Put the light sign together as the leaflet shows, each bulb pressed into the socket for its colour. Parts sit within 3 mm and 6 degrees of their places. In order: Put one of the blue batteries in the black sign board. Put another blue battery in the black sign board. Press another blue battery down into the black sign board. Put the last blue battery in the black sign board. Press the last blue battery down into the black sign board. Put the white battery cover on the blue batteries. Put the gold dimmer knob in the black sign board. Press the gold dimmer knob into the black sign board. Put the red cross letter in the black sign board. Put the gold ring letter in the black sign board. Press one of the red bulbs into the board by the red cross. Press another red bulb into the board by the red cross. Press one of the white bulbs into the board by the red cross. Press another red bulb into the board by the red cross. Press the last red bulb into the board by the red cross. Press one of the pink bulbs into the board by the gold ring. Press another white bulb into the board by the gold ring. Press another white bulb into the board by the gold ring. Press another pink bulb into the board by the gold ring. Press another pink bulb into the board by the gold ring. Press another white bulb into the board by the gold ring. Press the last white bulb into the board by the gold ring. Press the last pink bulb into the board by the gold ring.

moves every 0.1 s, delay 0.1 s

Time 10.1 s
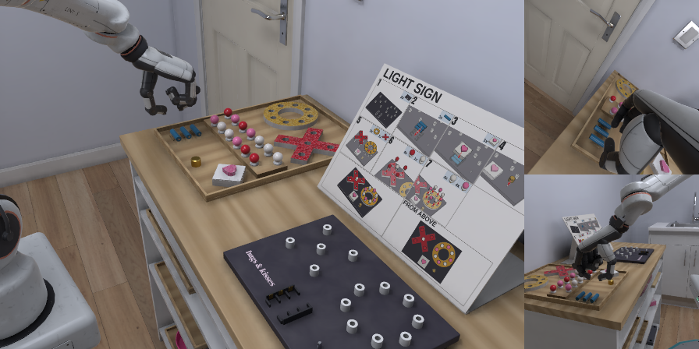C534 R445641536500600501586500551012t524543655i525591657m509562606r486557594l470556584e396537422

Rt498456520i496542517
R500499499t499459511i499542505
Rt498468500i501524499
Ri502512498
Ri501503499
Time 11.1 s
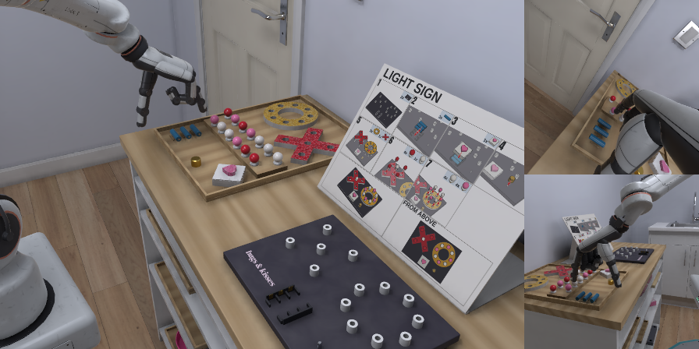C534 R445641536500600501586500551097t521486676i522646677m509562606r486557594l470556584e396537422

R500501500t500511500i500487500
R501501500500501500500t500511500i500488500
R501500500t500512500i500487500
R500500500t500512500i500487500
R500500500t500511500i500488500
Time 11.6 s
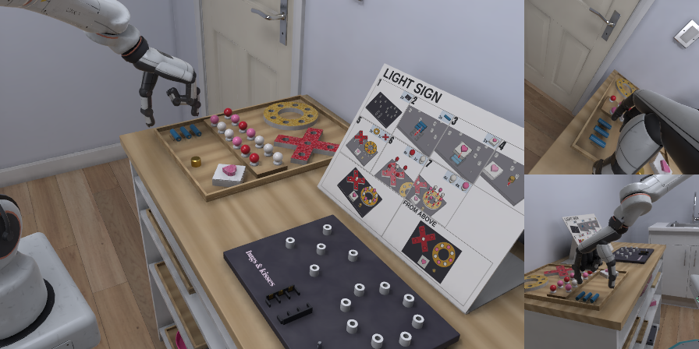C534 R445642536500600501587500550062t522508677i522621678m509562606r486557594l470556584e396537423

R500500500t500510500i500488500
Rt500510500i500488500
R500500500t500510500i500488500
Rt500510500i500489500
Rt500510500i500489500
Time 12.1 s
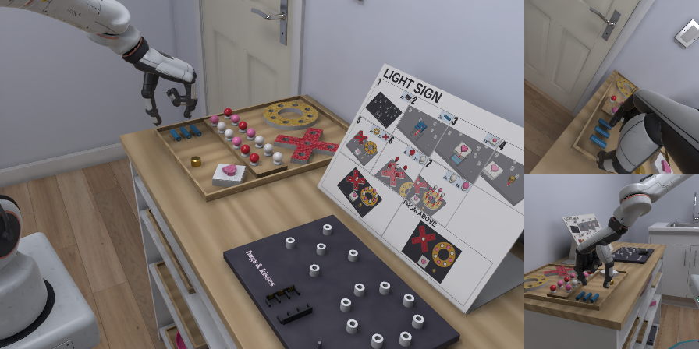C534 R445642537500600501587500550035t521525677i522601678m509562606r486557594l470556584e396537424

Rt500511500i500490500
Rt500511500i500495500
Rt500511500i500496500
Rt501507498i501490498m500500498r500500499l500500499
Rt500501500i500498500m500499500r500499500l500500501
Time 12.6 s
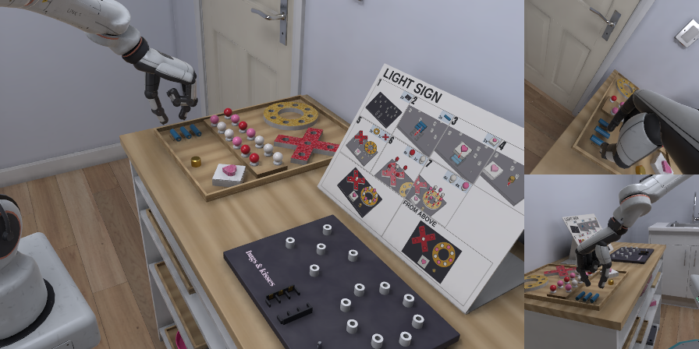C534 R445642537500600501587500550012t522542677i522589678m509562606r486557594l470556584e396537424

R500502498t500501500i500499500m500500501r500500501
R500505498t500512497i501491497m500500498r500500498l501500498
R500508498t499502500i499503500m500501500r500501500l501500500
R500510499
R500509499m500500502r500500501
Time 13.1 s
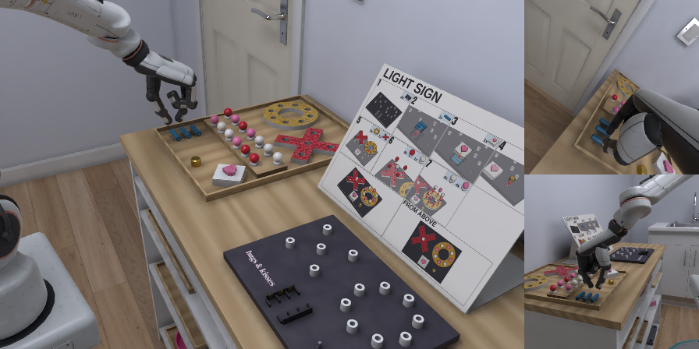C534 R445645537500600501587500550000t522551675i523579676m509562604r486557593l470556583e396538424

R500506499t500498501m500499500
R500503498
hold
hold
hold
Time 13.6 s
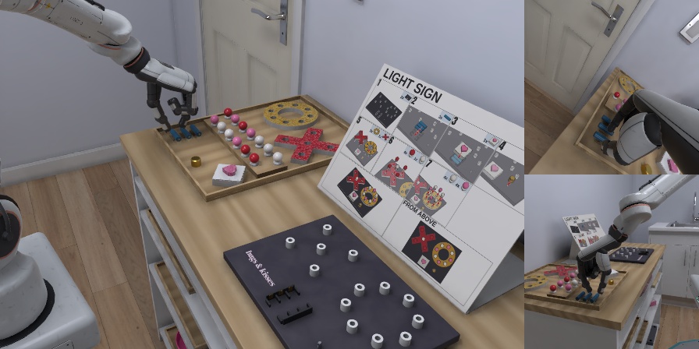C534 R445648537500600501587500550007t521546677i522587678m509562606r486557594l470556585e396538426

hold
R499500499
R498502498
R497504498
R497504498
R498504498
R499502498
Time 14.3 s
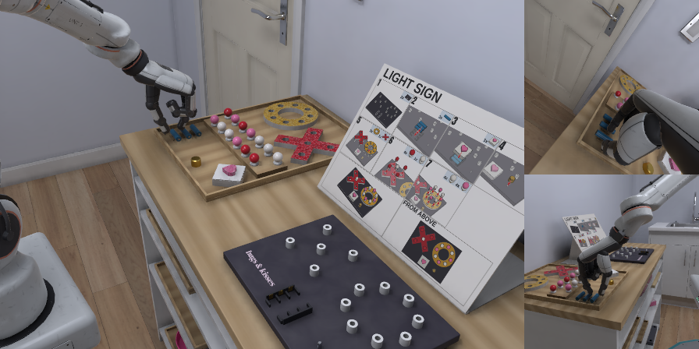C534 R444650536500600501587500550007t521546677i522587678m509562606r486557594l470556585e396538426

R500501498
R500501498
R500501499
R500501499
R500501499
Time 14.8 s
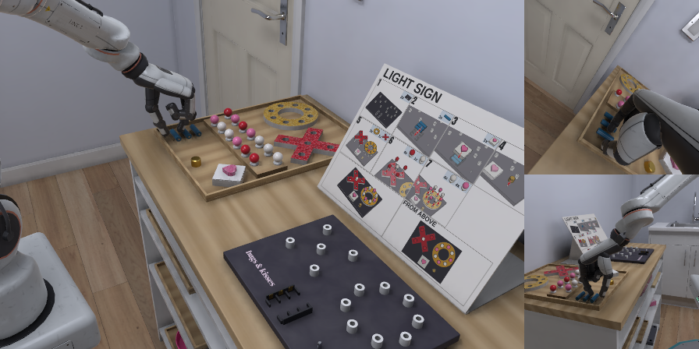C534 R444651536500600501587500550007t521546677i522587678m509562606r486557594l470556585e396538426

R500502499
hold
R500501499
R500502499
R500502499
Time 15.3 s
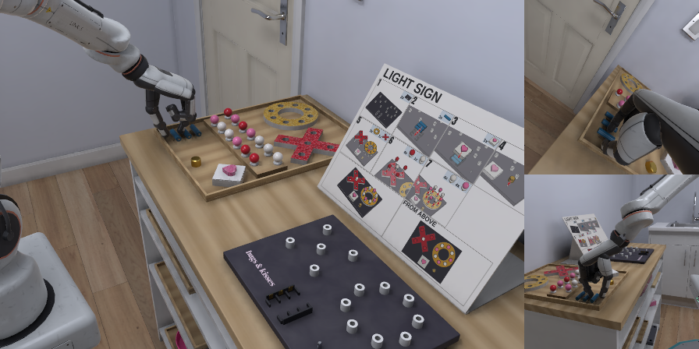C534 R444652536500600501587500550007t521546677i522587678m509562606r486557594l470556585e396538427

R500499499
Ri500502501
hold
hold
hold
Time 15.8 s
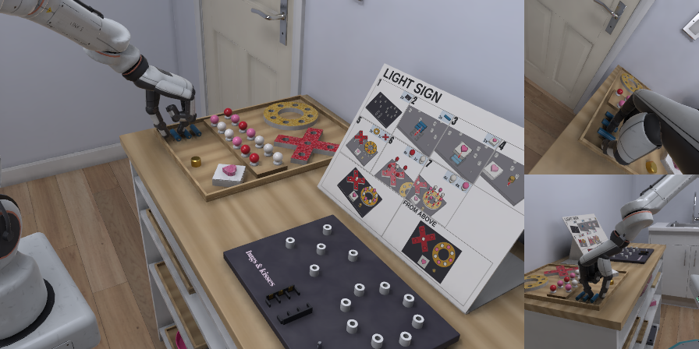C534 R444652536500600501587500550006t521546677i522586678m509562605r486557594l470556585e396538427

hold
Rt501502500i500498500
Rt501506499i501495499m500500499r500500499l500500499
Rt502515496i502487496m500500496r500500496l500500497
Rt502521493i503480493m500499495r500500496l501500496
Rt499496501i499504501m500500502r500500502l500500501
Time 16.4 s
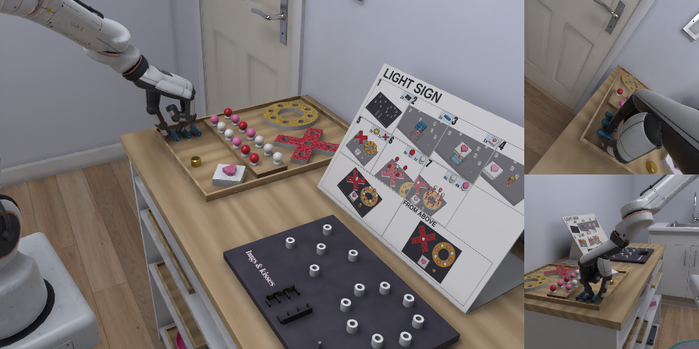C534 R444653536500600501587500550000t522553675i523581677m509562604r486557592l470556583e396539427

Rt499493502i499506502m500500503r500500503
R500501498t499496501i499502501m500501500r500501500l500501500
R501501499t499495501i499504501m500500501r500500501l500500501
R501501499i499504501
R501502499t500496501
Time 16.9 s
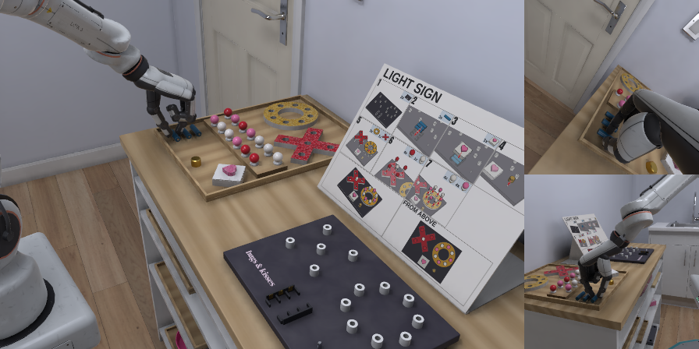C534 R444653536500600501587500550000t522553675i523581677m509562603r486557592l470556583e397539427

R501501499
R500499499l501500500
R500499499i499503501
hold
Ri499503501
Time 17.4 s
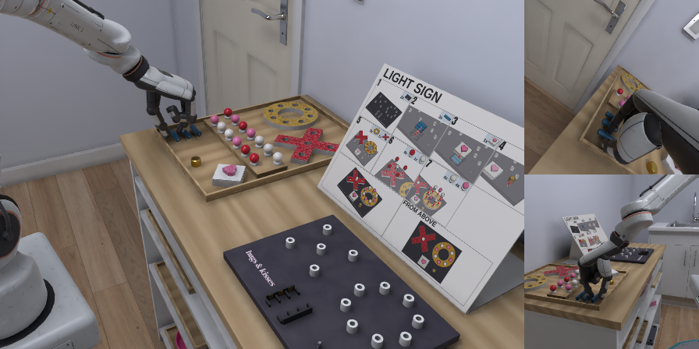C534 R444653536500600501587500550002t521549676i522583678m509561605r486557594l470556585e397539427

hold
hold
hold
Rt500504500i500496500
R501500499
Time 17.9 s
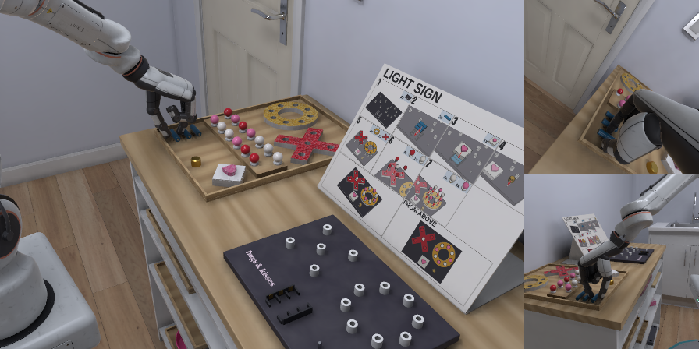C534 R444653536500600501587500550002t521549676i522583678m509561605r486557594l470556585e397539427

Rt500504500i501495500
Rt500504500i500501500
Rt500501500i500498499
Rt500504499i501494498m500500498r500501498l500500498
R500500499t500504498i501492498m500499495r500500496l500500496
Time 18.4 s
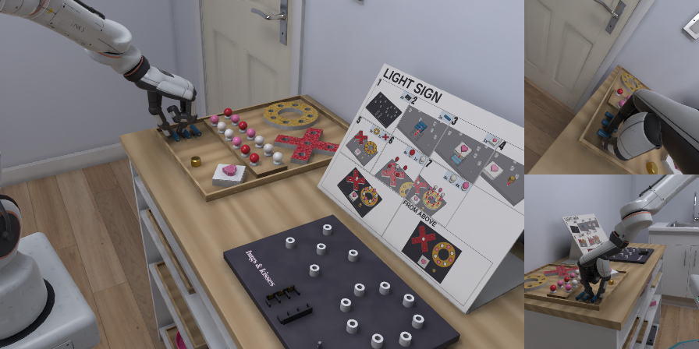C534 R445653536500600501587500550000t522553677i523581678m509561605r486557594l470556585e397539427

Rt500505498r500500496l501500496
Rm500500495r500500496l501501496
Rm500500495r500500496l501501496
R500501499r500500496
Rm500500496r499501496l500501497
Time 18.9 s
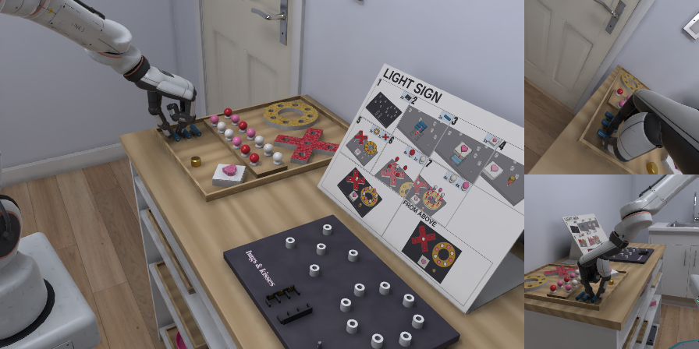C534 R445653536500600501587500550000t521553676i523580678m509561598r486557588l470557579e397539427

R500500499
Rt501505499m500501497r499502498
hold
hold
R500498499
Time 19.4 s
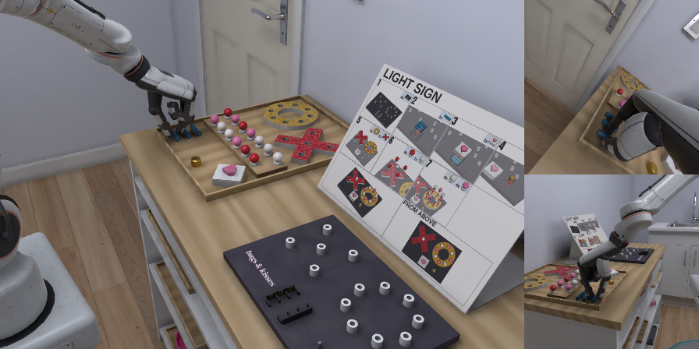C534 R445653536500600501587500550000t521553676i523579678m509562593r486559584l469558576e397539427

R499497499
R500495499
R500493499
R500492498m500501500r500501499
R500490498t500503499i501497499l500500499
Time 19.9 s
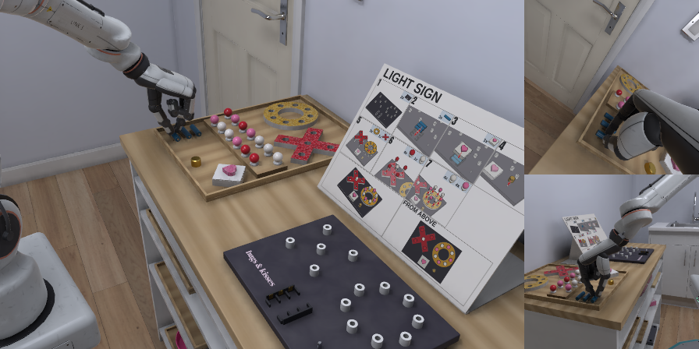C534 R445651536500600501587500550000t522556675i523575677m509562593r486559584l469558576e397538427

R500489499i501496499m500501498r500502498l500501498
R500502499t499501501i500499501m499499512r500498511l501498509
hold
Rt500502501i500498501
Rt500501500i500498500r500500502
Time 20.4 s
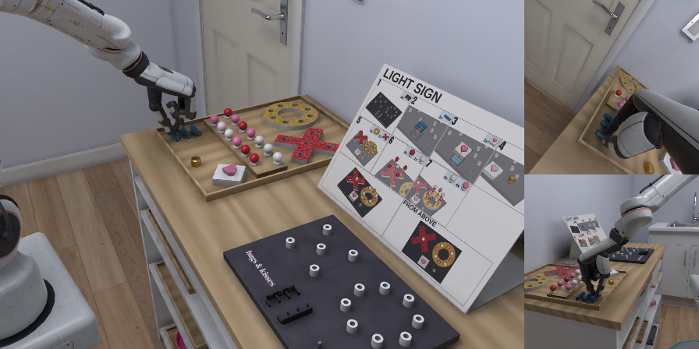C534 R445651536500600501587500550000t521556677i523576678m509562604r486557593l470556584e396538426

Rt500506498i501493498m500500498r500500498l500500498
Rm500500497r500500497
R500499499500502500500t500497499i499508501m500500498r500500498
R500498499500505500500t500481500i498525501m500500502r500500501l500500501
R500498499500510500500t501477501i498532501m500500503r500500502l500500502
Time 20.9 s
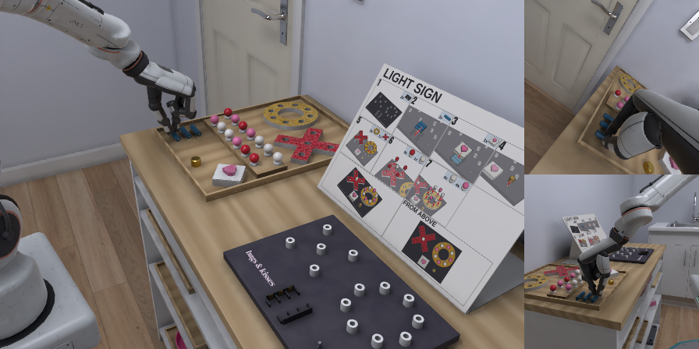C534 R445650536500600501588500548000t521553677i524573678m509562602r486557591l470556582e396538426

R499498499500515500500t500478500i498525499r500500502
R499498499500518500500i499514498
R500498499500518500500i499505499
R500499499500518500500
R501499499499518500500t500499500
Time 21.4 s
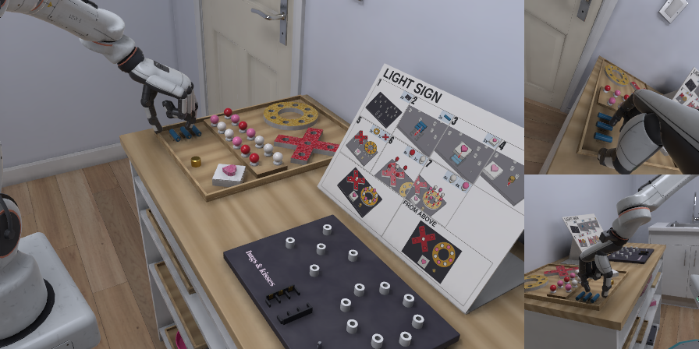C534 R444649536500600502598500520034t521528677i521605678m509562605r486557594l470556584e396540432

R501499499499518500500
R500499500499518500500
R500499499499518500500
R500499499500518500500
R500498499500518500500
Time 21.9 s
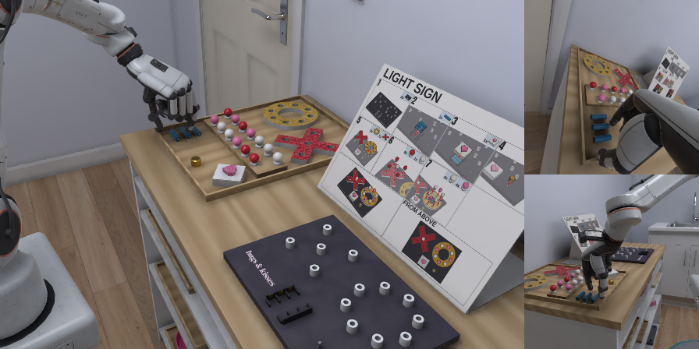C534 R444649536500600501599500485035t521527677i521605678m509562605r486557594l470556584e396545441

R500498499499518500500
R501499499499518500500
R501499500500518500500
R501498500500518500500
R500498499499518500500
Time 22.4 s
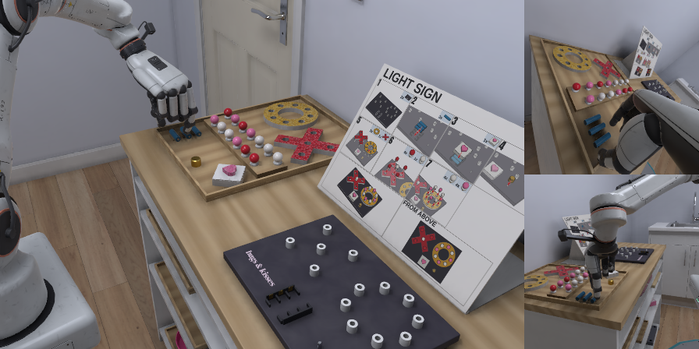C534 R444648536501600501588500452035t521527677i521605678m509562605r486557594l470556584e398551450

R500500499499518500500
R501500499500518500500
R501500499500518501500
R501500499500518501500
R501501499500516500500
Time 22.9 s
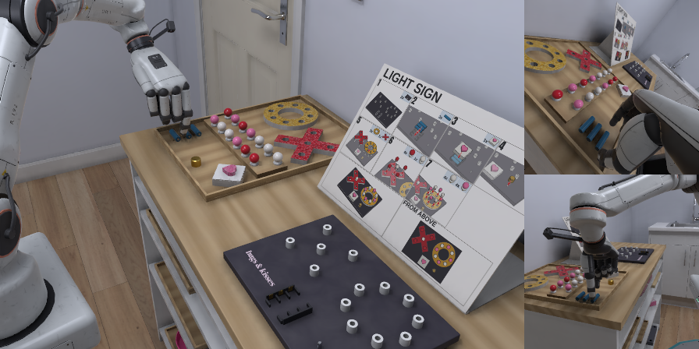C534 R444648536501600501566500424035t521527677i521605678m509562605r486557594l470556584e400558459

R500500499500512500500
R500500499500509501500
R500500499500506501500
R500499499500503500500
hold
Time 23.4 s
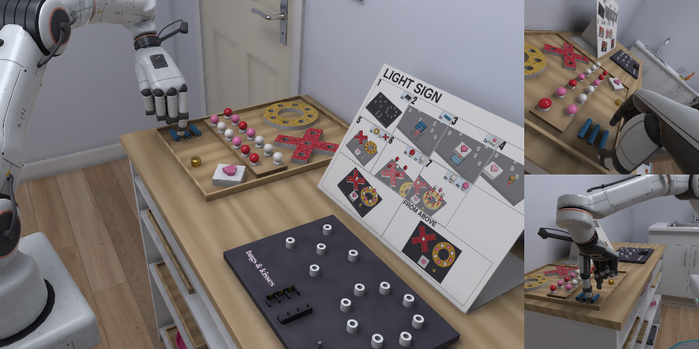C534 R444649536501600500550500413035t521527677i521605678m509562605r486557594l470556584e403564464

R500499498
hold
R500500499t500504500i500496500
R500502499500499500500i500497500
R500504499t500501500i500499500
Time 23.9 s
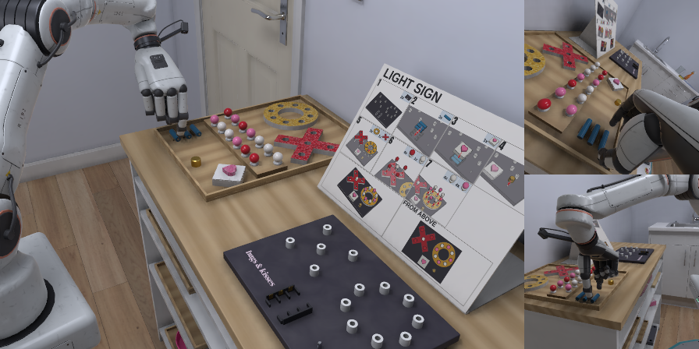C534 R444649536501600500550500413032t521529677i521604678m509562605r486557594l470556584e403564464

R500505500500498500500t500501500i500499500
R500505500t500505499i500495499m500500498r500500498l501500499
R500504499t500501500i499500500m500500501r500500501l501500500
R500503499t500503500i500497500m500500499r500500499
R500502499t500498500i500500501m500500501r500500501l500500501
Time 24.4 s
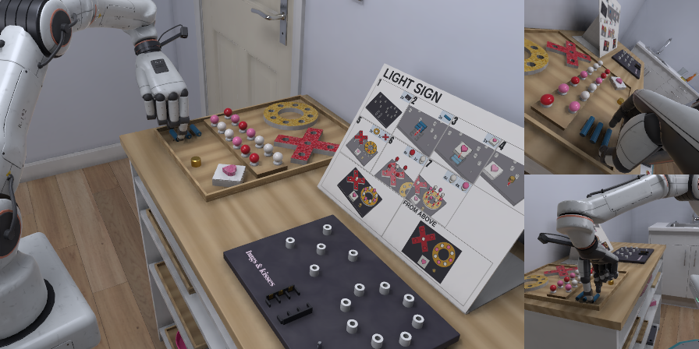C534 R445652536501600500552499414028t521533676i521602678m509561605r486557593l470556584e403565464

R500502498i500499500
R500502498t500498500
R501502498
hold
R500500498
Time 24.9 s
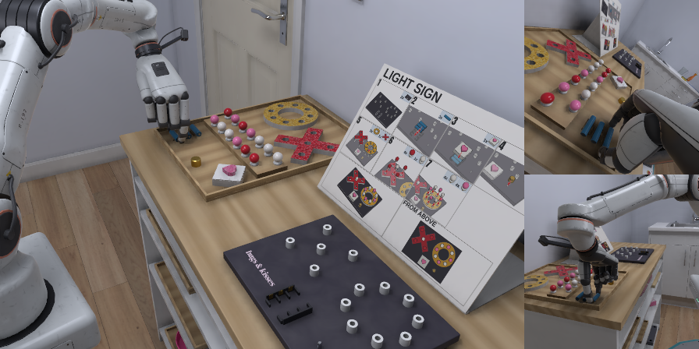C534 R445654536501600500552499414029t521531676i522601678m509561605r486557594l470556585e403565464

R500501498
hold
R500499499
Rt500501500
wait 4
Rt500504500i500497500
R499499499t500505500i500496500
Ri500495500
Rt500502500i500497500
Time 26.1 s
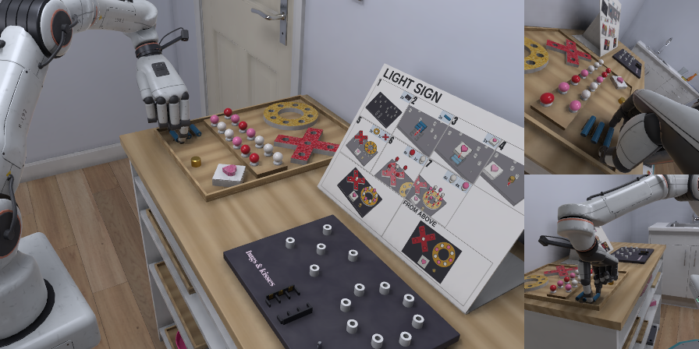C534 R445654536501600500552500414027t521533677i522601678m509561605r486557594l470556585e403565464

Rt500505499i500494499m500500497r500501496l500500497
Rm500500495r500500496l501500496
Rt500507499i500492499r500500496
Rm500500495r500500496l501501496
Rm500500496r500500496
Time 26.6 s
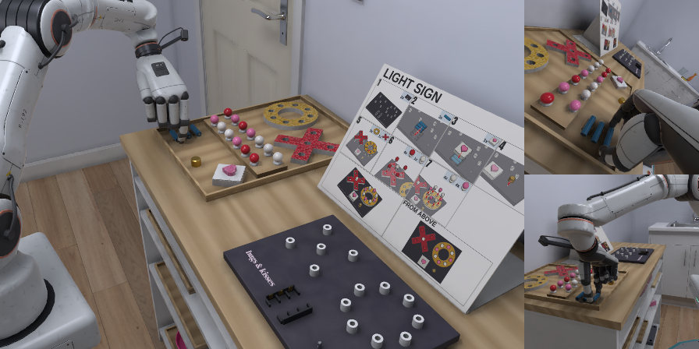C534 R445654536501600500552499414026t521534677i521600678m509561600r486557590l470556581e403565464

Rm500500496r500501496l500501497
R500498498m500500496r500501496l500501497
R499496498
R499494499i501493498m500501497r499501497l500501497
R500492499
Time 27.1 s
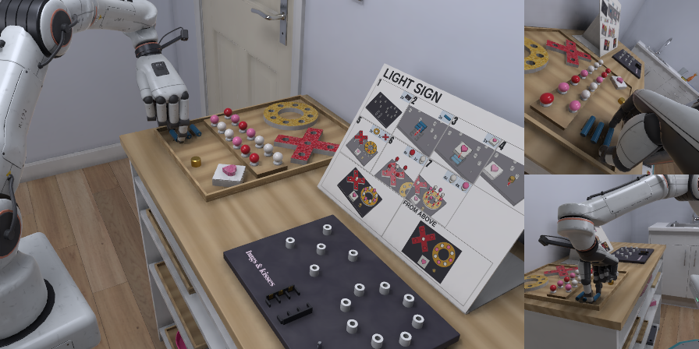C534 R445653536501600500552499414026t521534677i521600679m509562594r486558584l470558576e403565464

R501490499
R500489499m500501499r500502499
R500490499
R500492499
R500495499
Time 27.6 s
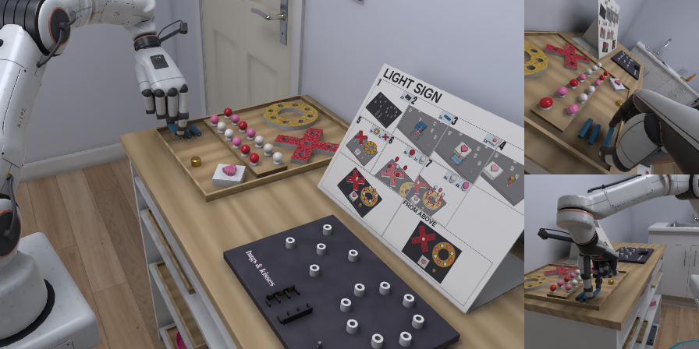C534 R445649536501600500552500414026t521533677i521599678m509563591r486560581l469558574e403564463

hold
hold
R503494491
R507489482
R512485472
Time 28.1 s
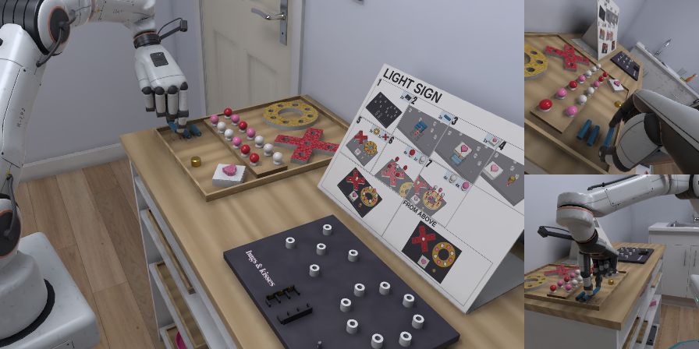C534 R445647535501600500552499414027t521533677i521599678m509563591r486560581l469558574e403563462

R515486466
R517490462
R519494459
R518496459
R518497460499501500500
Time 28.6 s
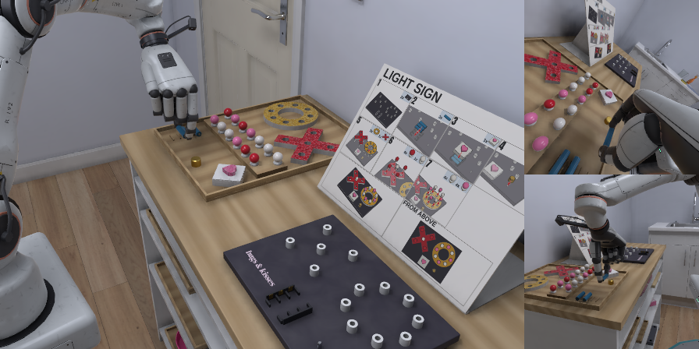C534 R454642517501600501552501414027t521533677i521599678m509563591r486560581l469558574e404550447

R519497458
R519497459
R520497458
R520497459
R520498460
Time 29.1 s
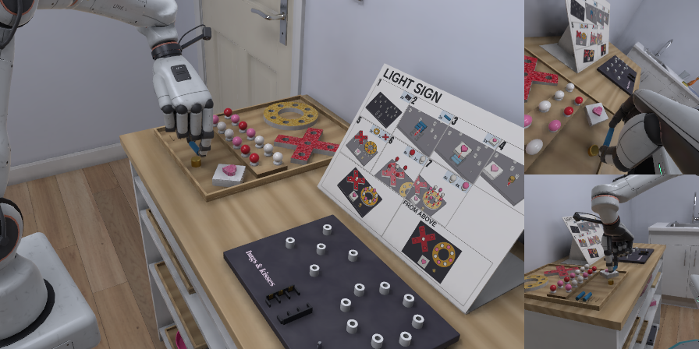C534 R465641495500600501551501414027t521533677i521599678m509563591r486560581l469558574e405542432

R520499460
R520499458499501499500
R519498458
R519498458
R518498459
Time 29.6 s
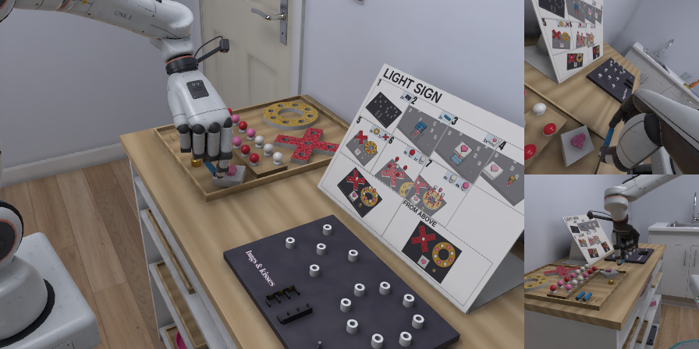C534 R476640473500600501551501414027t521533677i521599678m509563591r486560581l469558574e403537419

R517498459
R516499457
R515500457
R515500457
R515500457499501499500
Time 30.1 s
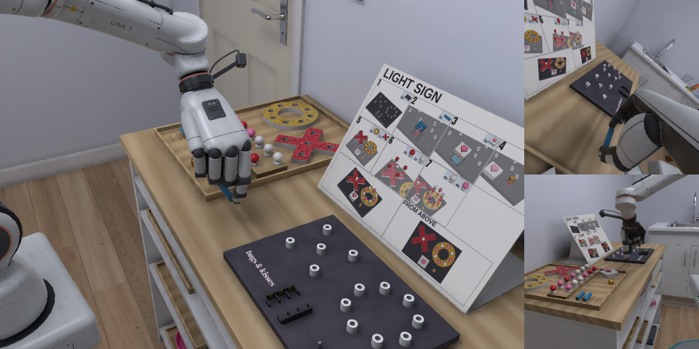C534 R486640450500600501551501414027t521533677i521599678m509563591r486560581l469558574e399534408

R514500456
R514501455
R514502455
R513501455
R512499457498501499500
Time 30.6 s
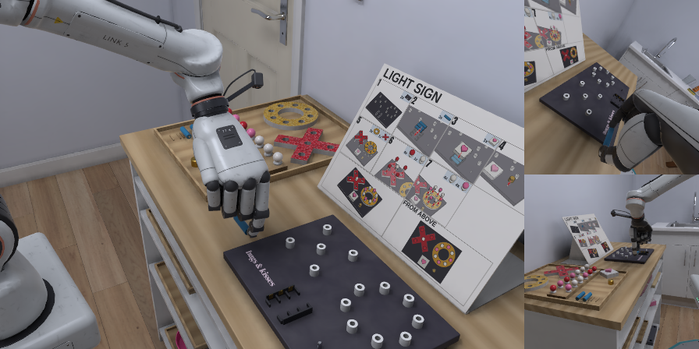C534 R494641426500600502550501414027t521533677i521599678m509563591r486560581l469558574e395534401

R513500458
R515501459
R515502459
R515502459
R514503463499501499500
